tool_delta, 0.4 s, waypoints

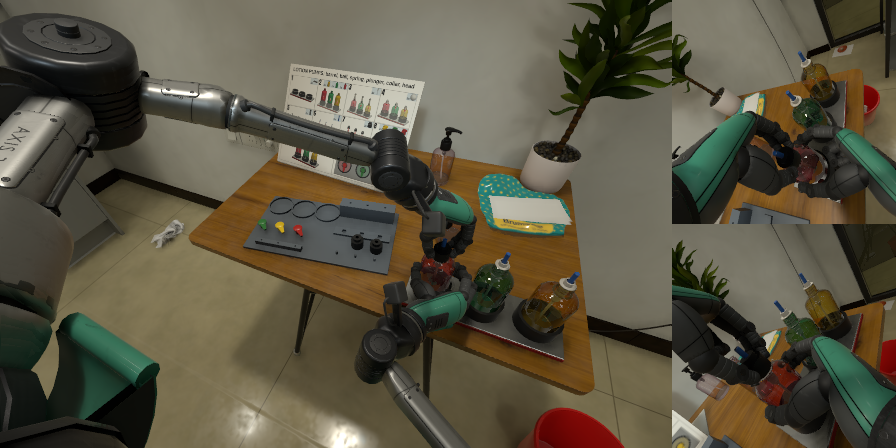R 169 465 334, 17 25 95, 98 0 -18, 54, tips 14 9 125, 23 77 125, 6 79 125, -10 43 55, -22 42 50. L 163 411 337, 0 100 0, -98 0 -21, 22, tips 16 -28 124, 25 -65 126, 7 -65 125, -10 -42 56, -22 -42 51. Base. Head 27 39. Camera 1304, -4 71 71, 100 5 0

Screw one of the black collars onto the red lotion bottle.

R500500500500500500485t500515499i499494500m500494498r500500500l501499501 L498499500500501563485t500487496i498509498m500505498r500501500l500500500 B500500500
